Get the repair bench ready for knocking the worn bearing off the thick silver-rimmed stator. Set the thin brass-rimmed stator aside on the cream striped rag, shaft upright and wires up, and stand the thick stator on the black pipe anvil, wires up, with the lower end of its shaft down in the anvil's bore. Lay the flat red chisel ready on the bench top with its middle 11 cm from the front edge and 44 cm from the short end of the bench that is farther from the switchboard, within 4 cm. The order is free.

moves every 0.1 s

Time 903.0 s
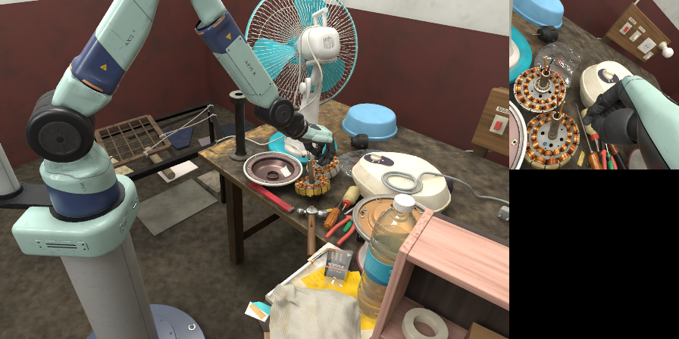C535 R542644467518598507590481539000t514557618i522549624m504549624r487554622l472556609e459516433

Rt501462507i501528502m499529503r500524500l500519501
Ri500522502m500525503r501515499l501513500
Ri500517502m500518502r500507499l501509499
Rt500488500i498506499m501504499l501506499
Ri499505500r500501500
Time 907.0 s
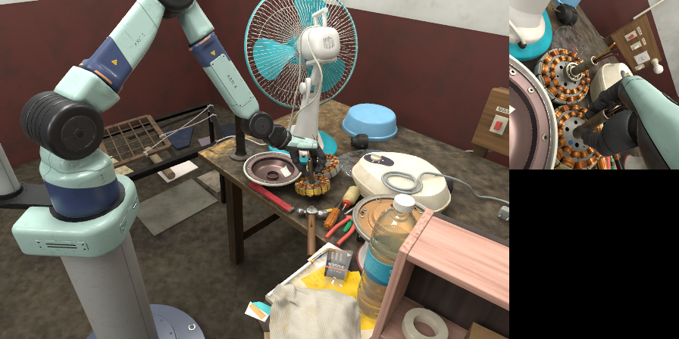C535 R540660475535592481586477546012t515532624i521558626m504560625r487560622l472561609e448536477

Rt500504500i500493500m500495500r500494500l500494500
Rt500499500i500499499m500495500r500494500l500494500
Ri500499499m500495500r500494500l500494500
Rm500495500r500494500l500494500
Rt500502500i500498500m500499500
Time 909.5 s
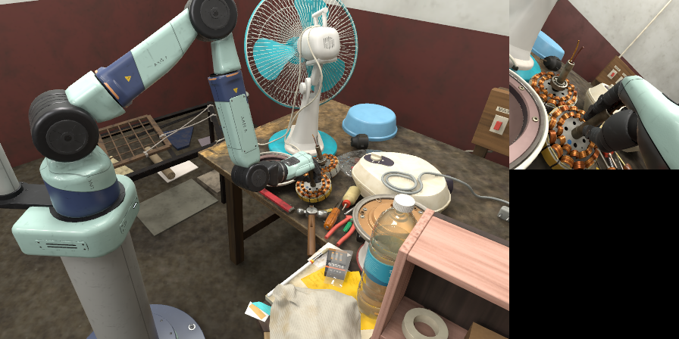C535 R538660468555577532562437547004t515537624i521557627m504554627r487547622l473549610e473545456

R500497494510494494500t504531486
R500495495508496495500
R500494497
R501493498
R501492499501499499500
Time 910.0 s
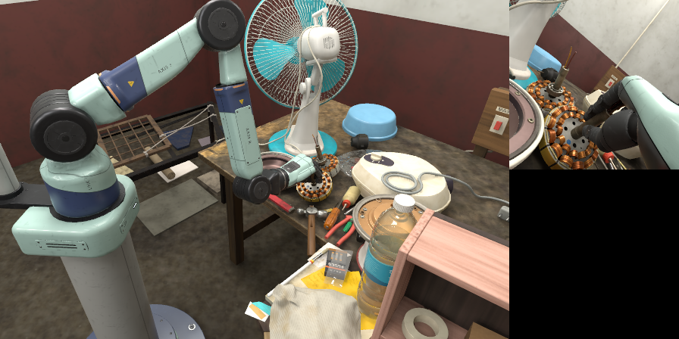C535 R539658467557572541557430544004t516536624i521556627m504554627r487547622l473549610e477549452

R501491499
R500492499
R499490498
R499492498501500499500
hold
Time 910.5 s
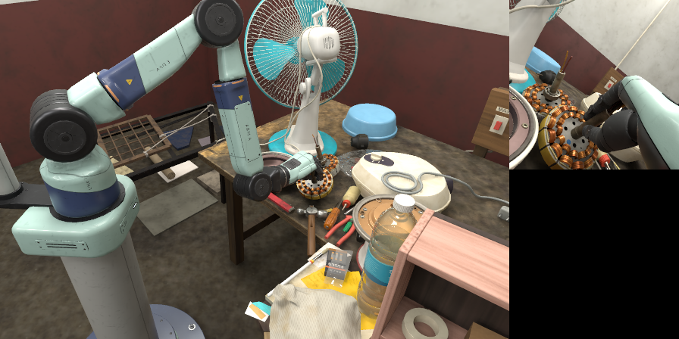C535 R539656466557572541556430544004t516536624i521556627m504554627r487547622l473549610e476547452

hold
hold
R499494500
R499491499501501499500
R498486499
R498482498501501499500
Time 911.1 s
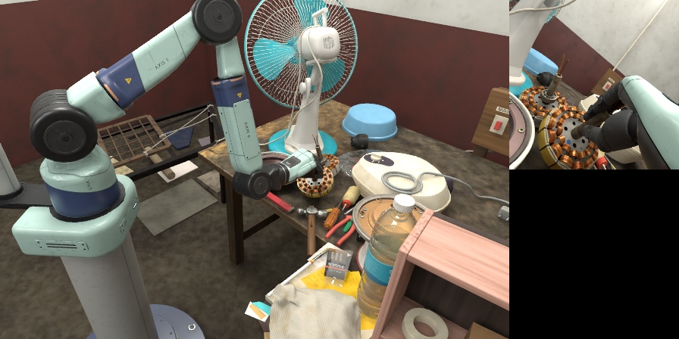C535 R539653466557571541556430543004t516536624i521556627m504554627r487547622l473549610e476545451

R497476496501501499500
R496472492502502499500e488479498
R494471485502504499500e488478496
R492472479502505498500e489478493
R491476470501506498500
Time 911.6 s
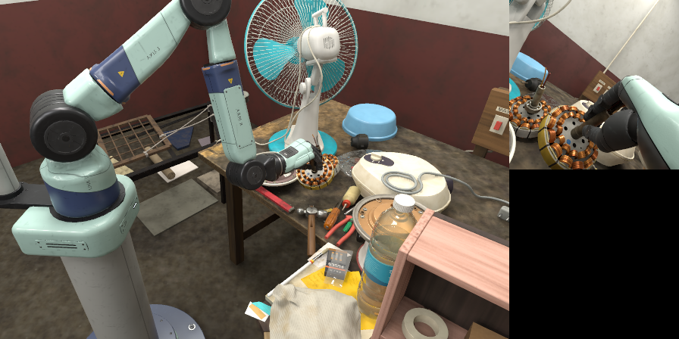C535 R537642461560570539557428540004t516536624i522556627m504554627r487547622l473549610e471537450

R489481464501507499500
R487486456501508499500
R486487451501509499500
R484488446500510499500e503494481
R482488442500510499500e504495480
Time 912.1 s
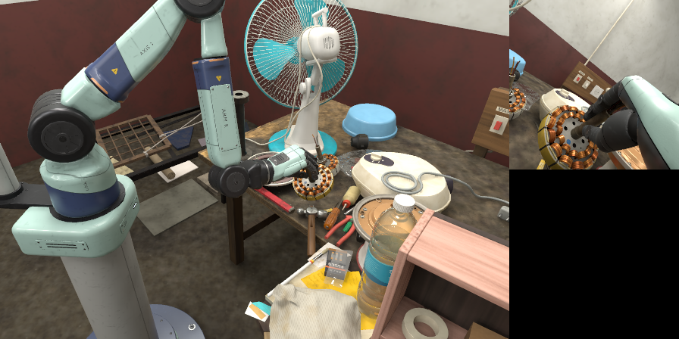C535 R532637443564569533561428533004t516536624i522556627m504554627r487547622l473549610e470531442

R483490439500510500500e506497478
R485491437501510500500
R488493436501510500500
R489495435500510500500
R491496435500510501500e510504472
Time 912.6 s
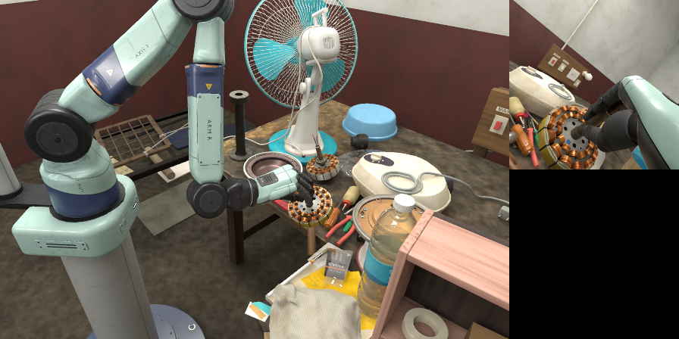C535 R526635412568570521566428522003t516536624i522556627m504554627r487547622l473549610e474531431

R492496436500509502500
R494496436500509502500
R495496435500508502500
R496497438500508502500e507506471
R496498442500507502500
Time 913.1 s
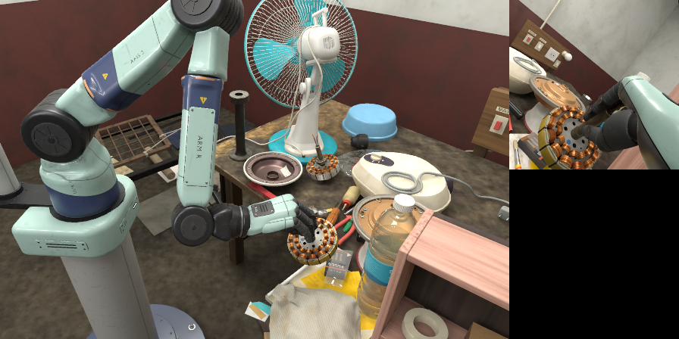C535 R523634384568573513571431514003t516536624i522556627m504554627r487547622l473549610e477533418

R497499448499507502500
R497500452499506502500
R498501458499506502500
R498504463500505502500
R498509472500504501500e508514486
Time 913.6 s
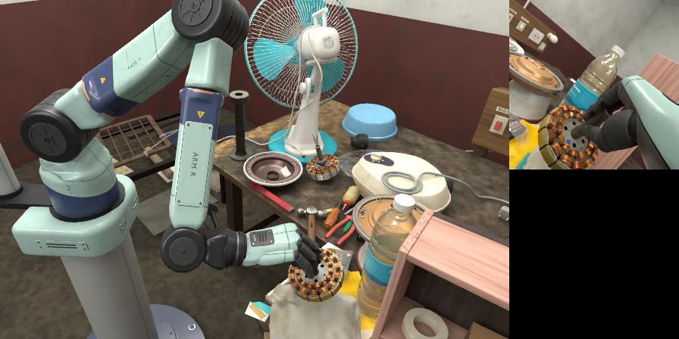C535 R523636365565575507575434508003t516537624i522556627m504554627r487547622l473549610e479536408

R498513479500504501500e509517489
R499513488e508515492
R499509492e505510494
Re502505496
hold
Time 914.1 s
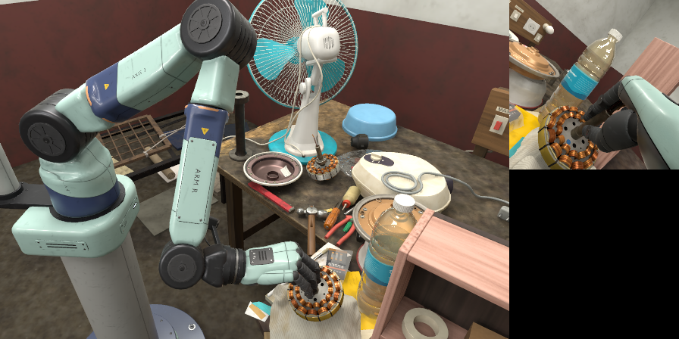C535 R522641360565576505576435506003t516536624i522556627m504554627r487547622l473549610e482542405

hold
hold
R500498500499501500500
R501498500499501501500
R502497499498500503500
R503497498498500504500
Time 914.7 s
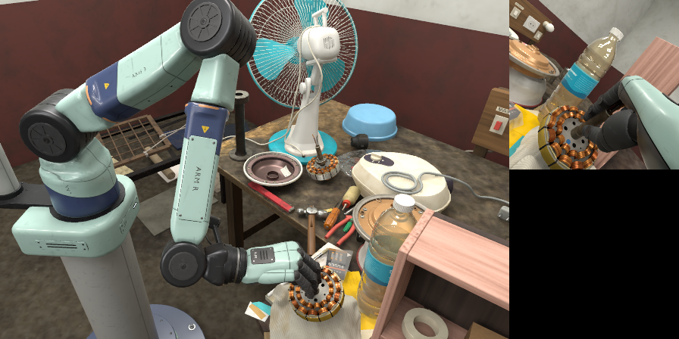C535 R523642360563577503577436506003t516537624i522556627m504554627r487547622l473549610e482541406

R504497498497500506500
R505499499497500507500
R506499499496500507500
R506499499496500507500
R506499499496500507500
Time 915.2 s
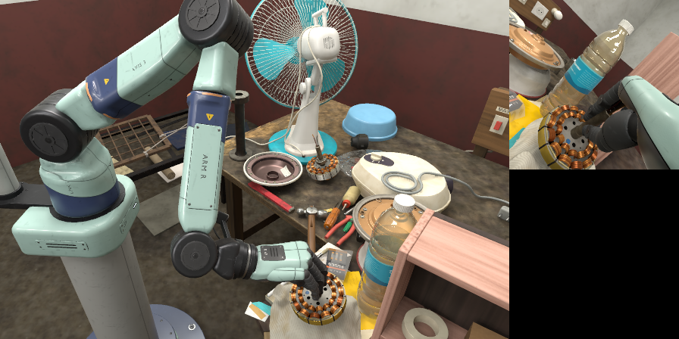C535 R525643359555584499583445510003t516537624i522556627m504554627r487547622l473549610e481539411

R506500500497500507500
R505501501497500507500
R504501501497500507500
R504501502496500507500
R504501502497500507500
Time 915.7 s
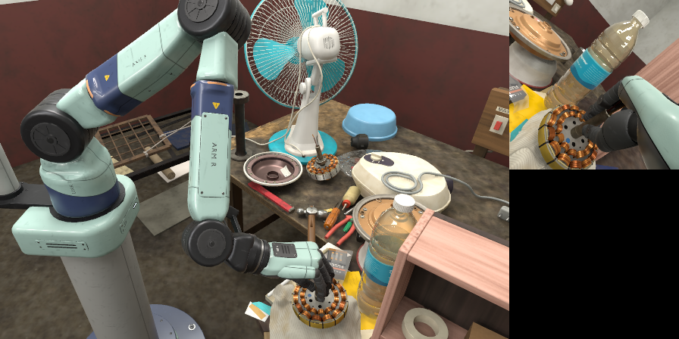C535 R526645359545589495589456512003t516537624i522556627m504554627r487547622l473549610e480537416

R503502502497500506500
R502502501498500505500
R501503501498501504500
R502502501
R501503501499500502500
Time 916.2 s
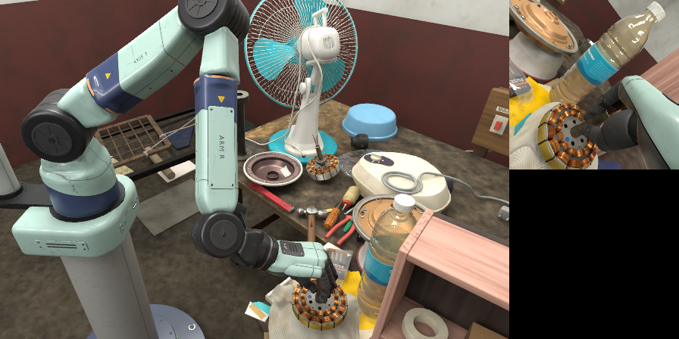C535 R527647359538592492592463513003t517537624i522557627m504554627r487547622l473549610e479537419

R501504500499500501500
R501505500499500501500
R500505500
R500506500
R499496500
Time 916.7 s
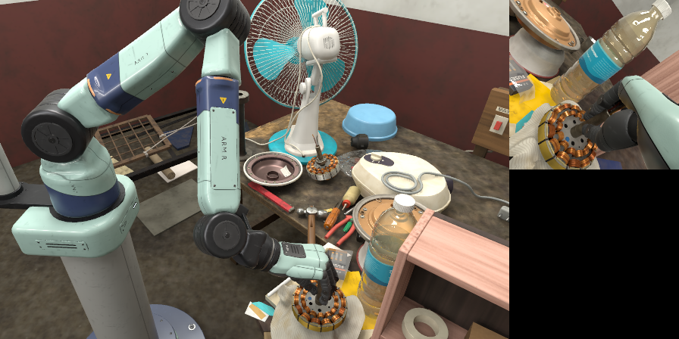C535 R528648359537593491592464513003t517538624i522557627m504554627r487547622l473549610e480538419

hold
R500494500
hold
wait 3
R500498501
hold
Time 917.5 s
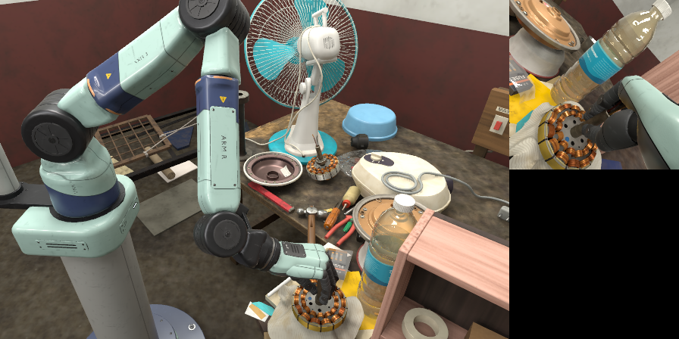C535 R528648359537593491593465513003t517538624i522557627m504554627r487547622l473549610e480537419

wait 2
R500498500
hold
R500499500
R499501500
R499502499
R499503499
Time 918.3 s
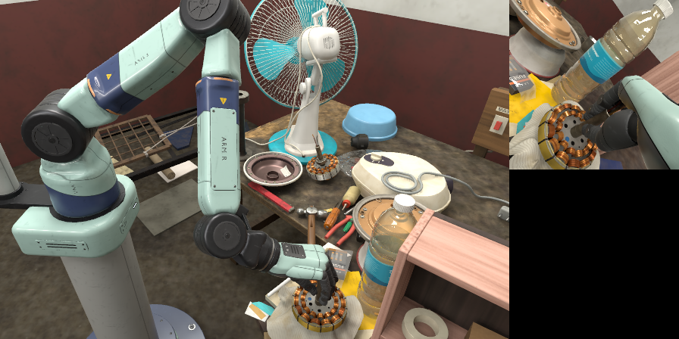C535 R528649359537593491593464513003t517538624i522557627m504554627r487547622l473549610e480537419

R500504499
R500504500
R500505500
R499497500
hold
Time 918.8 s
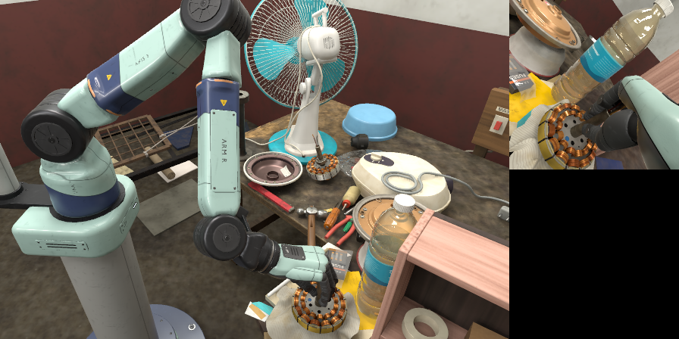C535 R527649359537593491593464513003t517538624i522557627m504554627r487547622l473549610e480538419

hold
hold
hold
hold
R500499501
R500500501
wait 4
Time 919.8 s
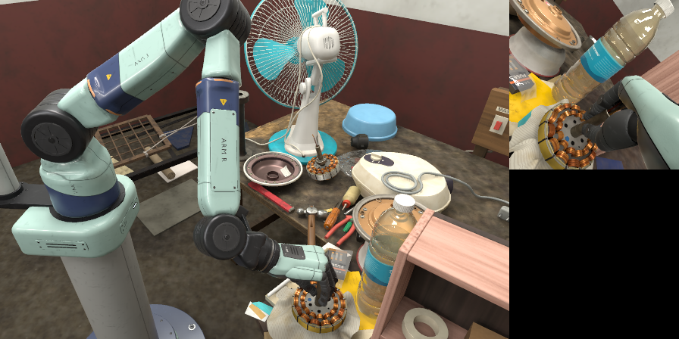C535 R527649359537593491593464513003t517538624i522557627m504554627r487547622l473549610e480538419

R500497500
hold
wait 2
R499497500
hold
hold
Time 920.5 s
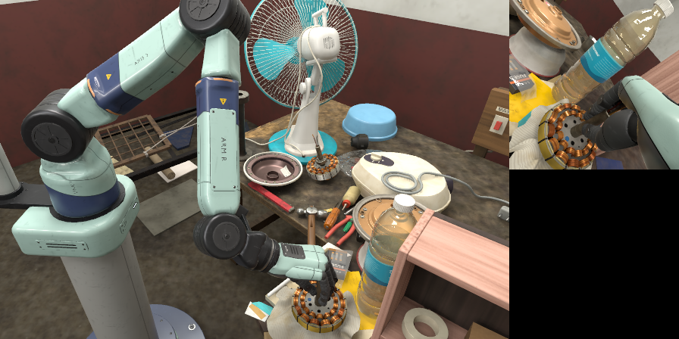C535 R527649359537593491593465513003t517538624i522557627m504554627r487547622l473549610e480537419

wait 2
R501500500t501526489i498480493m501491495r500503500l499503500
Rt499508496i499496497m500504498r499514502l498510501
Rt498487500i499513499m500515499r499523502l498523501
Rt498479500i500517499m500523500r499528501l500525500
Rt498476501i500517499m501516499r501519499l501517499
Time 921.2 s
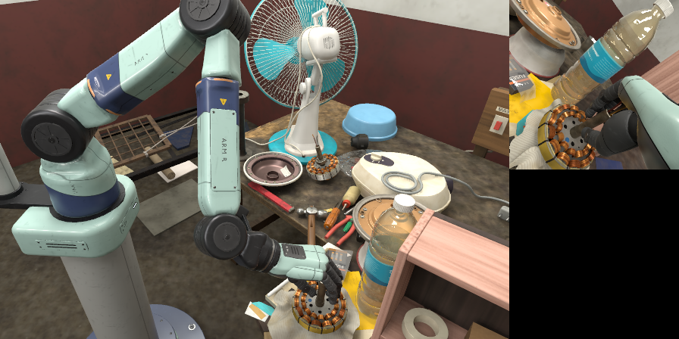C535 R528649359537592491592464513023t515529624i522567626m504567627r486569624l471569611e480537419

Rt499487500i499511498m500511498r501509498l502508499
R499501500t500496500i499505499m500503499r501502498l501505499
Rt500501500
hold
Rt500501500
R501495500i500499500
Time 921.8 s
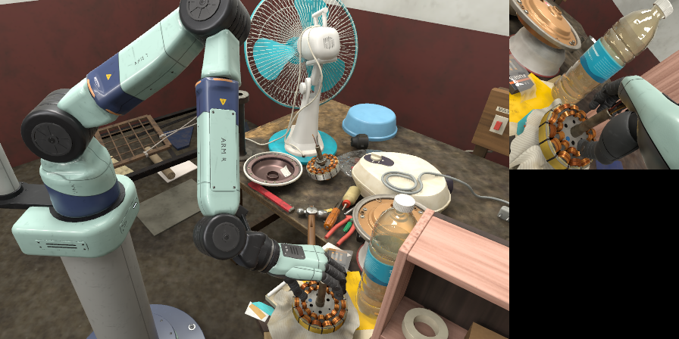C535 R527649359537592491592464513046t515516624i521577625m504577626r487578622l473580609e480537419

R502485501500500501500
R502469503501500501500
R501453508503501501500e470462513
R499449522510505501500e461455517
R499456542519509502500e455454519
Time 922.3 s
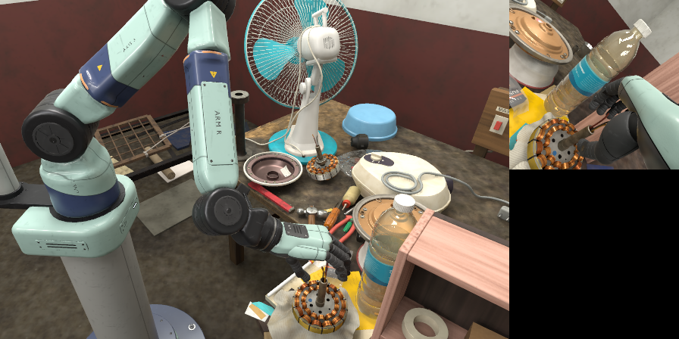C535 R528635362536593494593465510045t515517624i521577625m504577626r487578622l472580609e471526422

R499468559528514502500e453457517
R500476569532516503500e454462515
R500480573534516503500e455467513
R500481574534516503500e456471510
R500483575533515503500e460476509
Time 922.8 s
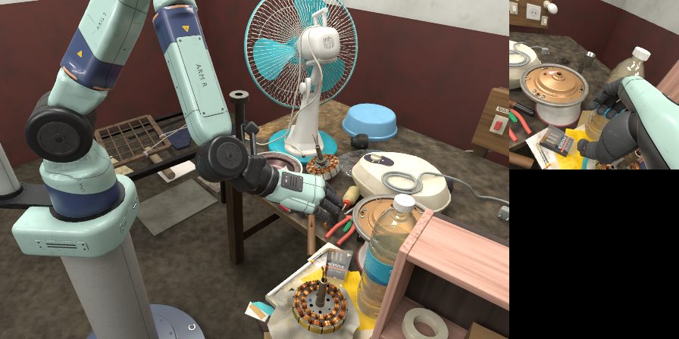C535 R528624392535589529592472474045t515517624i521577625m504577626r487578622l472580609e452510429

R501486576531514502500e465482510
R503492577527511502500e474489514
R505497578522509501500e483495519
R507504578516505500500e492503527
R509511578510502498500e500511536
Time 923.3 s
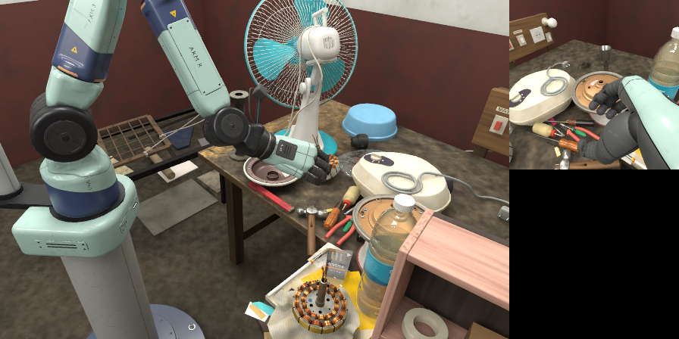C535 R530619427541574554587488451045t515517624i521577625m504577626r487578622l473580609e441505436

R512519577504498497500e507519545
R514525576499495496500e511527551
R517529573494493495500e511533556
R518532572491491495500e509538558
R518533571489490494500e505541557
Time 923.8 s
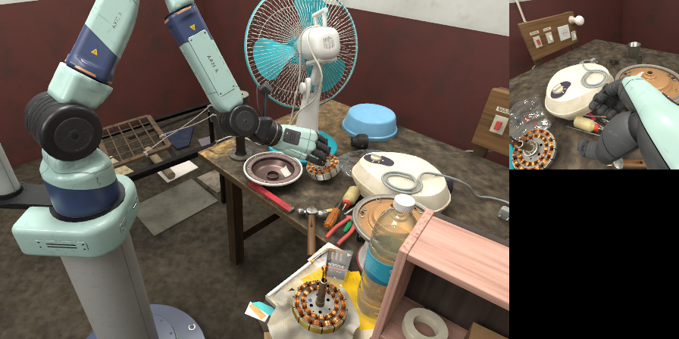C535 R537629459541572556589483458045t515517624i521577625m504577626r487578622l473580609e445516458

R516533570489490494500e501543555
R515535563489491494500e500545550
R514538551490491495500e503547544
R513538536492493496500
R510534523494494496500
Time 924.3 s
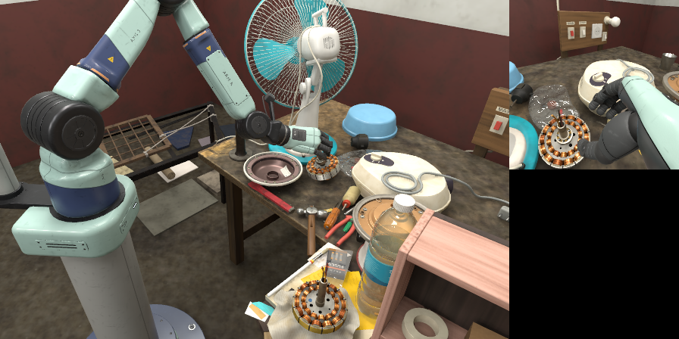C535 R543644483539577550592471473045t515517624i521577625m504577626r487578622l473580609e446535478

R507525513496496497500
R503514506
hold
hold
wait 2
Rt500497501i499505501m500495498r500499500
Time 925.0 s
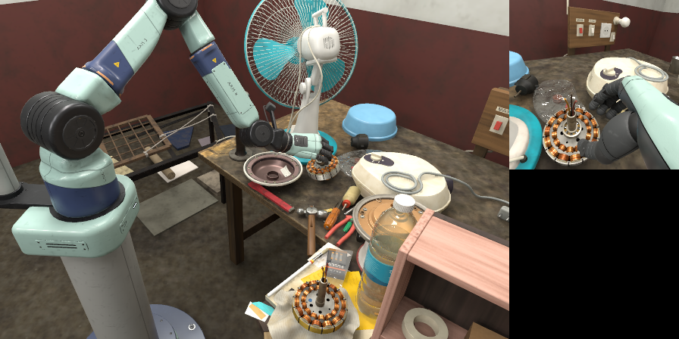C535 R545652488539578548592467479045t515517624i521577625m504577626r487578622l472580609e448542482

Rt500488501i498514501m501480487r501485494l501494500
Rt500479500i496523500m501472471r502467476l504475492
Rt500476498i495522498m502473458r502466457l507460471
Rt500482498i496515497m501487464r504479454l505468456
Rm501495479r502494473l504487463
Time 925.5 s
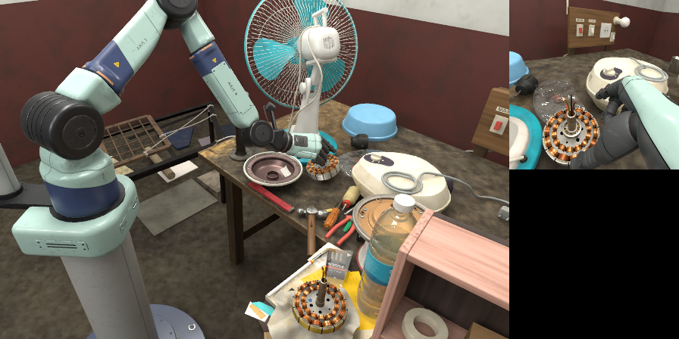C535 R545652488539578548592467479065t515494624i516602625m505545589r490542588l477544591e448542482

Rr500499490l500499479
Rm500500497r500501495l500501493
Rt500505501i500490502l500500496
Rt500515501i500483500
Rt501515500i500484498
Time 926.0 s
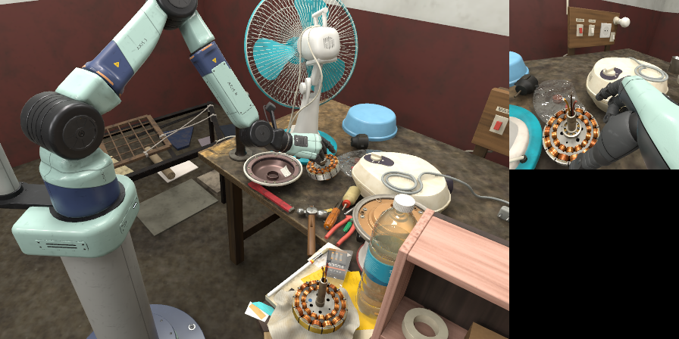C535 R545652488539578548592467479061t515494624i515596625m506544574r491540566l478539560e448542482

Rt500512496i500488490
Rt500510490i501488483
Rt500511484i501490486
Rt501510486i500497492
Rt500505492i500497498
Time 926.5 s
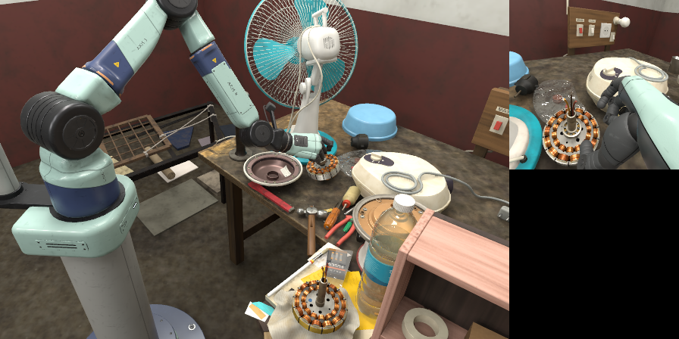C535 R545652488539578548592467479031t516515610i516577608m506544574r491540566l478539559e448542482

Rt500504497
Rt500501500
Rt501505499i501495499m500500498r499500498l501500499
Rt500501499i500499500m500499500r499500500l501500500
R501501501t500501499i500501500
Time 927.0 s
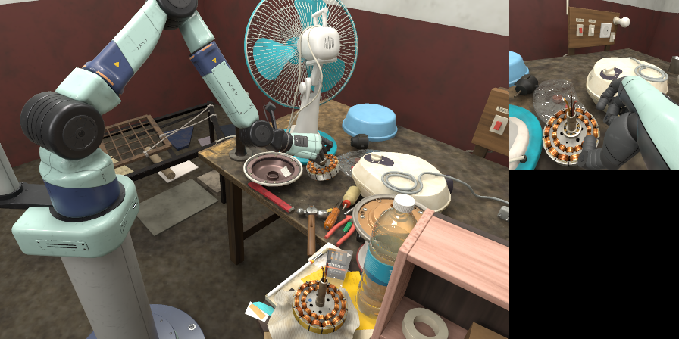C535 R545652488539578548592467479023t516520606i517572607m506544573r490540565l479539559e448542482

R505508505m500500501r500500501l500500501
R510516511501500501500
R514525517
R517529520502500501500e511531510
R515529520501500501500
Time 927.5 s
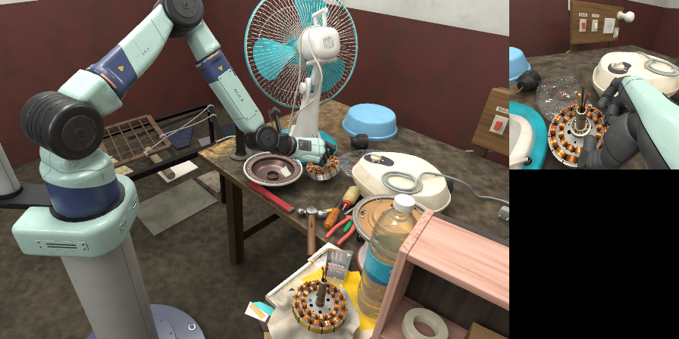C535 R549659493538578549592468478025t516519606i516575607m506544574r490540566l479539560e451550484

R513524517
R507515511
hold
hold
hold
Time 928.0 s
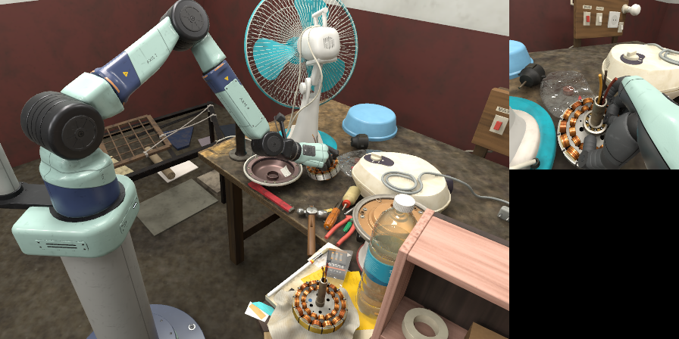C535 R552665497538578550593469478025t516519606i516575607m506544574r490540566l479539560e453557486

hold
Rt501504500i501496500
R500501499
R500502499i500496500
R501503499
R501504500t500497500i499500500
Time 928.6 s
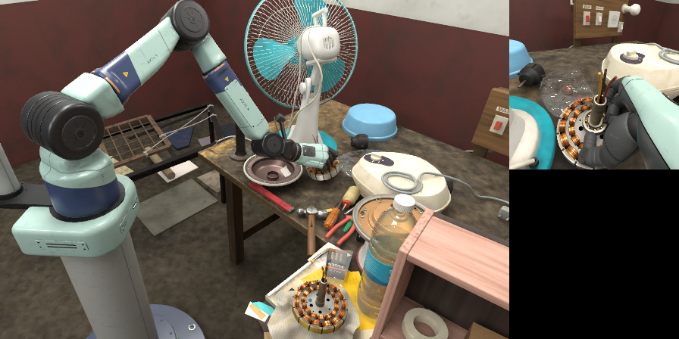C535 R553666497538578550592469478020t517523606i517571607m506544574r490540566l479539560e453557486

R501506500t500501500i501496499m500500499r500500499l500500499
R501507501t500506498i501492497m500500497r500500497l501500497
R501507501t500510498i501490497m500500497
R501508502m500500497r500500497l501501497
R501509501t500507499i501493499m500500497r500500497l501501497
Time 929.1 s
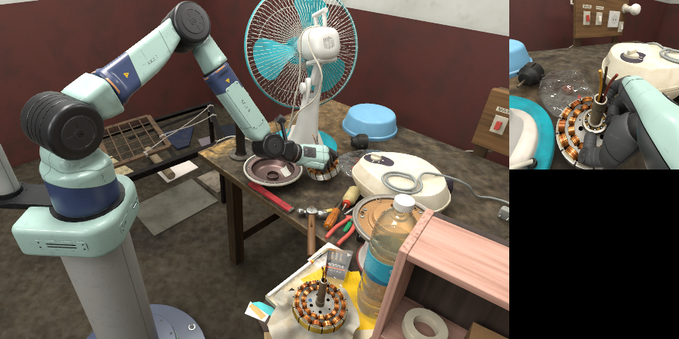C535 R553666497538578550592469478018t517523606i517568606m506544569r490540563l479539557e454558486

Rt500505499i501495500m500500497
Rt500503499i500498500m500500497r500500497l500500498
Rt500501500l500500498
Rt499500500i500499500r500501498l500501498
Rt499497501i500501501m500500501l500501500
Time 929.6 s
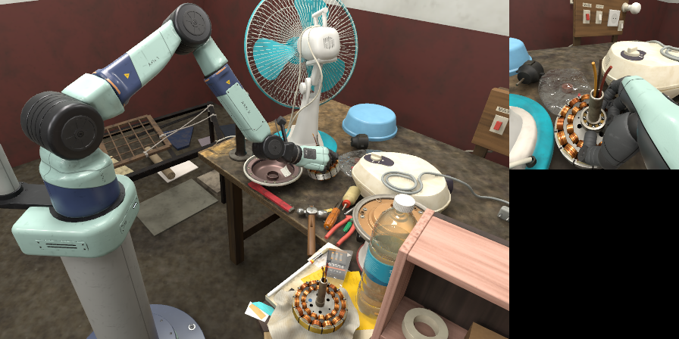C535 R553668497538578550592469478017t518524605i517568606m506544565r490541559l479540553e454559486

Rm500499504r500501502l500500503
Rt499501500i500497500m500499505r500500504
Rt500507499i501492499m500500503r500500502
Rt500513497i502487496m500501499r500501499l500500499
R500504502500500500500t501514496i503486494m500500497r500500497l501501498
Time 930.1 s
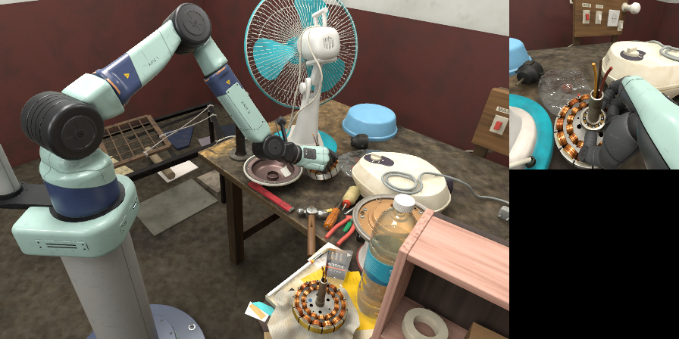C535 R553668497538578549592469478016t517525605i517567607m506544568r490541561l478540555e454559486

Rt501516495i503485494r500500497
Rm500500497r500501497l500501498
Ri502485494l500500498
Rm500501498r500501498l500500498
hold
Rm500501499r500501498l500501499
hold
R501503501500500501500
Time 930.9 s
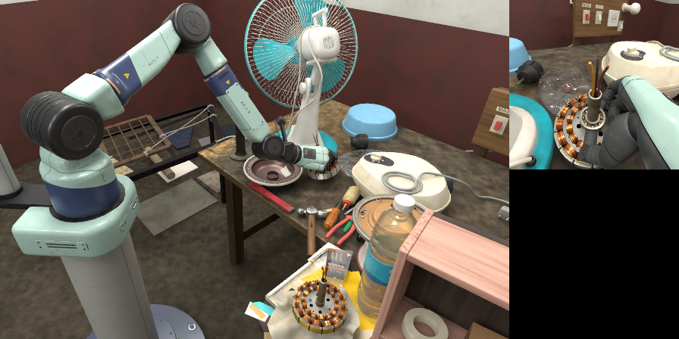C535 R553668497538578549592469478015t518526606i518567607m506545563r490543556l478542551e454559487

R502503501500500503500
R503502501500500504500
R503502501500500505500
R503502501500500506500
R503502501501500507500
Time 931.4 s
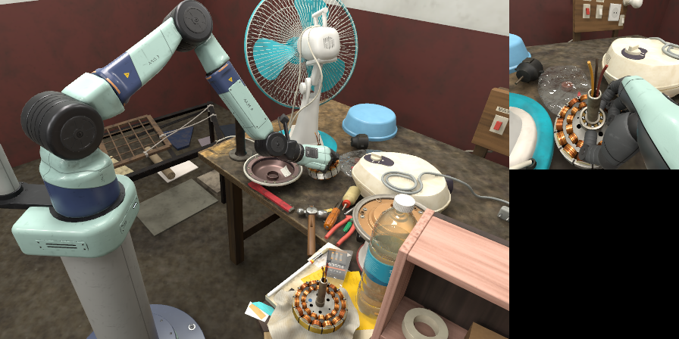C535 R554668497534580549594474478015t518526606i518567607m506545563r490543556l478542551e456556484

R503501501501500508500
R504500501501500510500
R505499501500500511500
R507498501500500512500
R507495500500500513500t501513495i502486494m500500499
